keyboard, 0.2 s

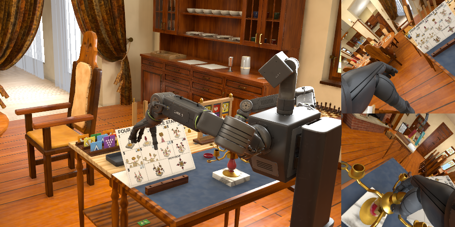R 344 719 1915, 2 100 2, -78 3 -62, 19, tips 11 24 104, 20 56 105, 5 55 105, -8 34 52, -17 33 47. L -73 513 1346, 0 100 0, 71 0 -70, 81, tips 13 10 103, 18 -89 104, 3 -90 105, -11 -90 102, -24 -88 86. Base. Camera 918, 1 28 96, 100 -3 0

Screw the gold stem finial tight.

R> a1 f1 e23 x15 thumb 1 0 0 little -1 0 -1
